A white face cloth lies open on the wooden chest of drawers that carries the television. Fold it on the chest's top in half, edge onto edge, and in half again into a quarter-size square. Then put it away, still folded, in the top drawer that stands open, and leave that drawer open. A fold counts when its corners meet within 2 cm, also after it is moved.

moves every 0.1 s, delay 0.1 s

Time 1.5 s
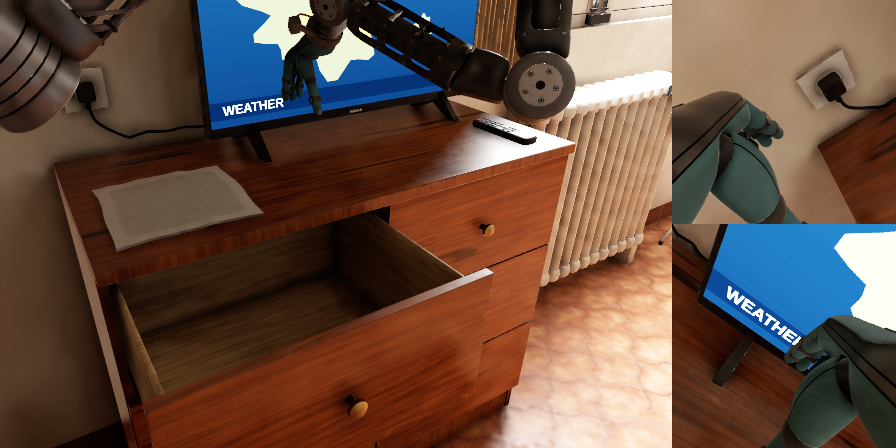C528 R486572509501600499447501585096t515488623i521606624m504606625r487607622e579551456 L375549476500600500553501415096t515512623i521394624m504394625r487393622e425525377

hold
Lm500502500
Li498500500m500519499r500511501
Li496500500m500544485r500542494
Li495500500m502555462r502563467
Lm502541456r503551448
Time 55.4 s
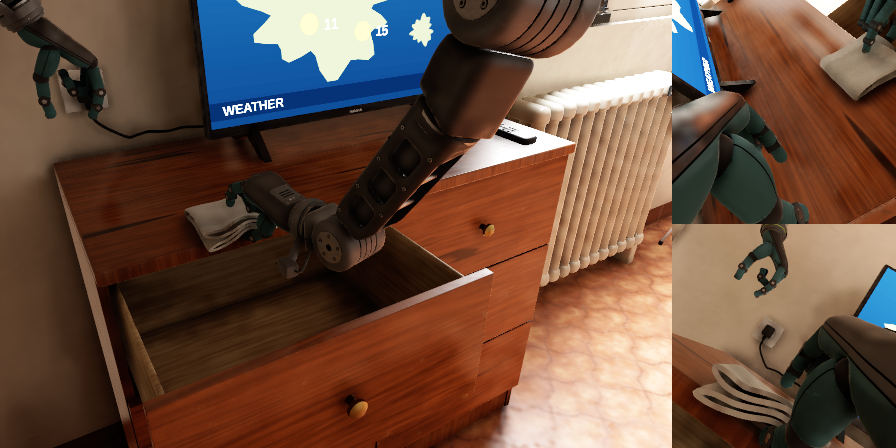C528 R466597436446565554453424545025t515519624i515573625m506543574r490540566e540509373 L397560460485598491415482450028t515483625i515423626m506457574r490460566e327451414

R501502499t500504500i500495500
Rt500504500i500495500
R501502499t500504500i500495500
Rt500505500i500495500
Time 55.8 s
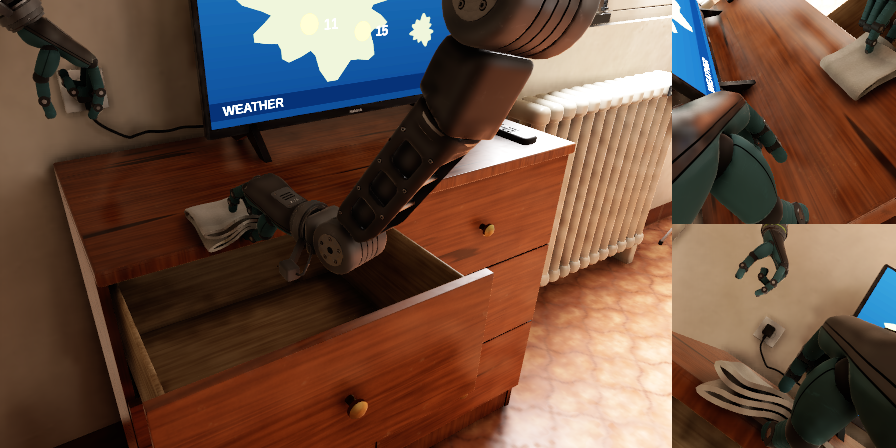C528 R466598435446565554453424545017t515523625i515568625m506543574r490540566e540510373 L397560460485598491415482450028t515483625i515423626m506457574r490460566e327451414

R501502499t500505500i500495500
Rt500505500i500495500
R501501499t500505500i500495500
R501501499t500505500i500495500
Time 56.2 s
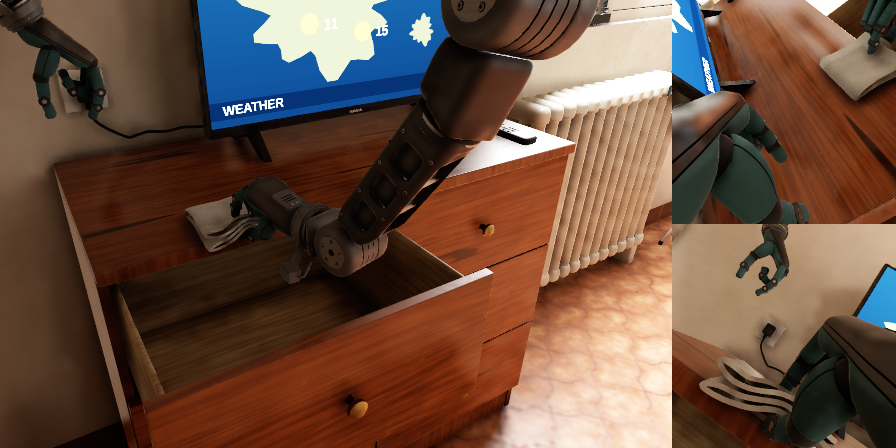C528 R466599435446565554453424545009t515529625i516562626m506543574r490540566e540510373 L397560460485598491415482450028t515483625i515423626m506457574r490460566e327451414

R501502499t500505500i501494500
R501502499t500505500i501494500
R501502499i501493500
R501502499t500501499i501492499
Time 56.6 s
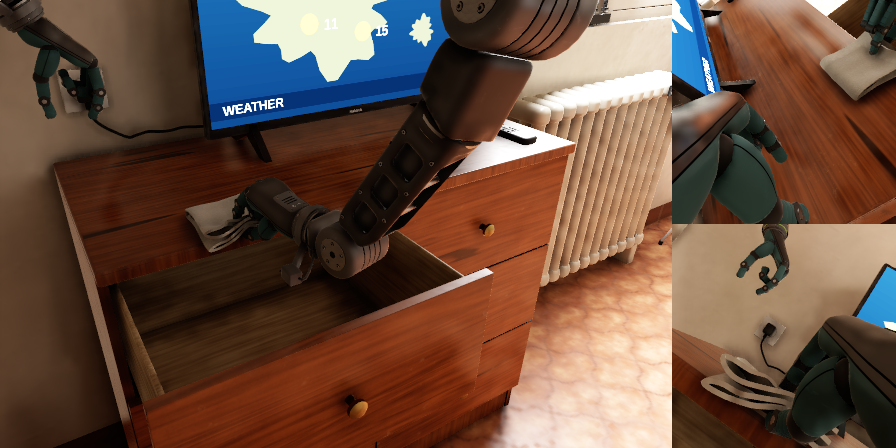C528 R467599435446564554453424545004t515532625i516559627m506543574r490540566e540510373 L397560460485598491415482450028t515483625i515423626m506457574r490460566e327451414

R501502499i501490498
Rt500508498i501490497
R500501499t501518496i503483494m500500498r500500498
Rt502526492i504476490m500500497r500500497
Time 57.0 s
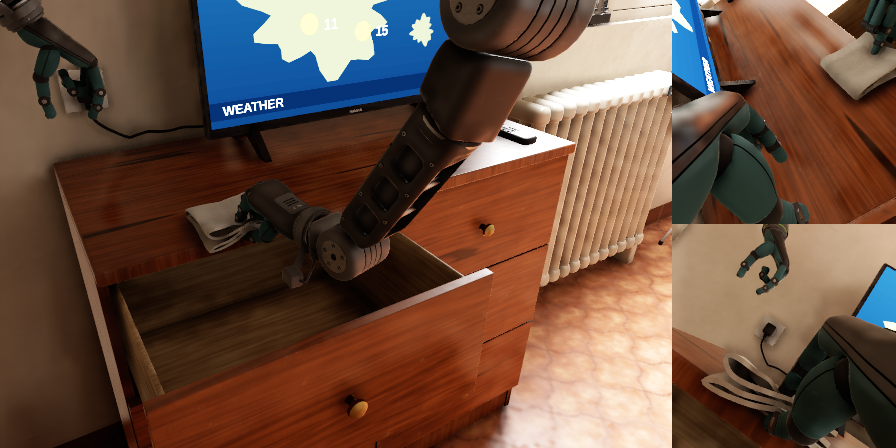C528 R467600434445564554454423544002t515532625i516556627m506543574r490540565e540510374 L397560460485598491415482450028t515483625i515423626m506457574r490460566e327451414

Rt503526490i505473487m500500497
Ri504472487m500500497r500500497
Rt501519493i503478491m500500497r500500497
R502494496499499500500t501512496i503484494m500500497
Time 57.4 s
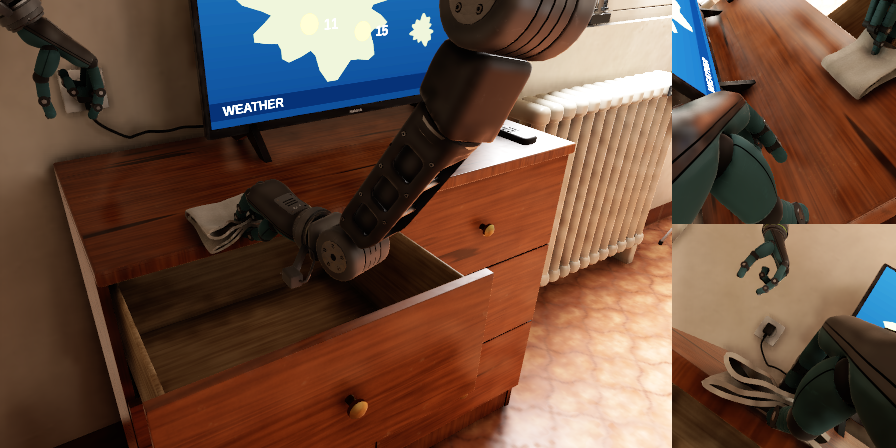C528 R467600434445564554454423544000t515535624i516556627m506543570r490540561e540510374 L397560460485598491415482450028t515483625i515423626m506457574r490460566e327451414

R505484491499497499500i503484494m500500497r500501498e522489491
R506476484498495498500t501514496i503482494e532483487
R505473480498492497500t501515495i502481493m500501498r500501499
R502476479498488497500t501516495i502480492r500501499
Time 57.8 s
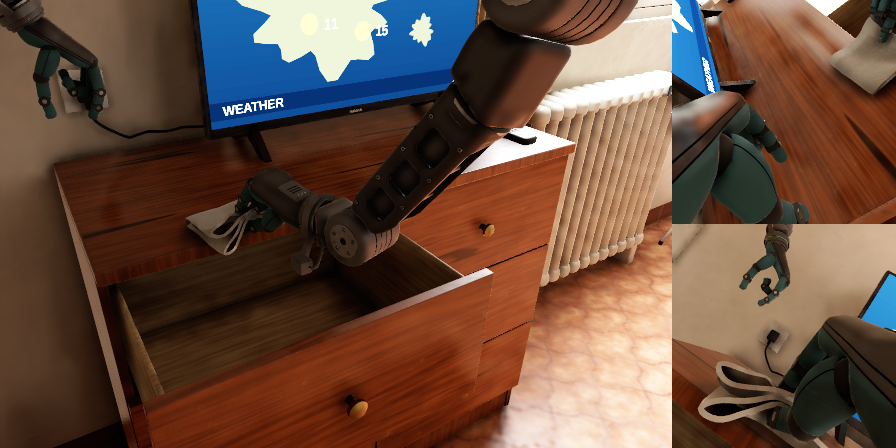C528 R469591428444567548448426543001t516534625i518556627m506544567r490541559e551504369 L397560460485598491415483450028t515483625i515423626m506457574r490460566e327451414

R501482481498485496500t501518494i502479492
R499487483498483496500t501519493i503478491
R497489481498482496500t502520493i504477491m500500499r500500499
R496492481498481495500t502521492i505476490
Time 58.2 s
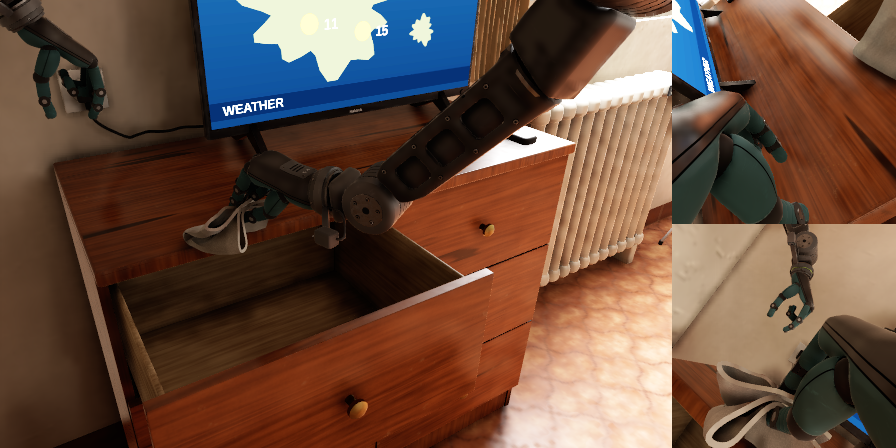C528 R468585420439572532435431532001t515534625i516555627m506544566r490542559e565500372 L397560460485598491415482450028t515483625i515423626m506457574r490460566e327451414

R495494481498481495500t502522492i505475489m500500499r500501499
R494496484498481496500t502524491i505474488m500500499r500501499
R492498485499482496500i505473488m500500498r500501499
R492501488499482496500t501525490r500500499
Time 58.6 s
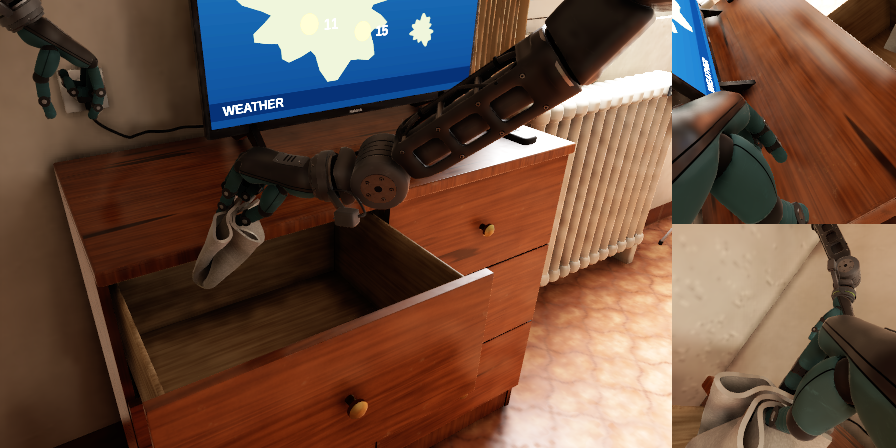C528 R466584412438577514424436514000t517534625i516555626m506545564r490543557e576502384 L397560460485598491415482449028t515483625i515423626m506457574r490460566e327451414

R491504489500481496500r500500499
R491506492500481497500t501525490
R490507493500481497500
R490509493500481496500
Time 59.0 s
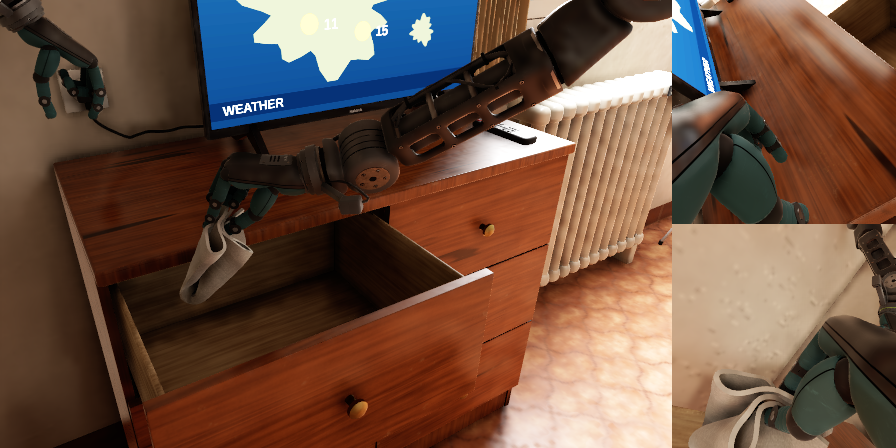C528 R462586408440580497420440493000t517534625i516554626m506544563r490543556e580508404 L397560460485598491415482450028t515483625i515423626m506457574r490460566e327451414

R491511495500481496500
R492514495500481496500
R492517495500482496500
R493524496500485497500
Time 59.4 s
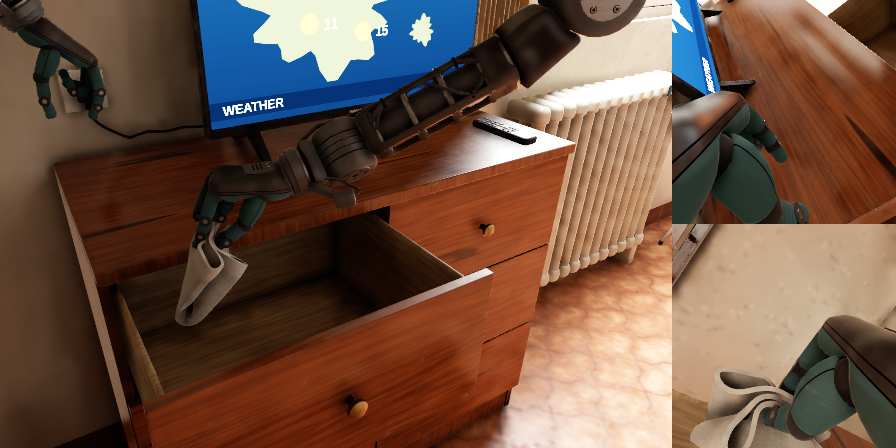C528 R459592405448584483421445472000t518534625i516554626m506544563r490543556e574514427 L397560460485598491416482450028t515483625i515423626m506457574r490460566e327451414

R494530497500488498500
R496528497500492499500
R498521499500495499500
R500513500500497499500
